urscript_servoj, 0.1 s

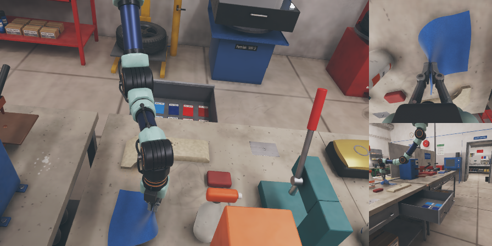R joints 10 33 62 0 -95 29, 522 -92 259, 0 0 -100, -63 -77 0, 4. Torso joints 447. Base. Camera 930 -279 1001, -64 39 -66, 44 89 11
servoj([0.1745, 0.5792, 1.0858, -0.0013, -1.6643, 0.5117])
rq_move(244)
set_torso([0.447])
set_base([0.000, 0.000, 0.0000])

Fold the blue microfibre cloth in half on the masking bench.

servoj([0.1657, 0.5469, 1.1236, -0.0025, -1.6716, 0.5204])
rq_move(254)
set_base([0.000, 0.000, 0.0001])
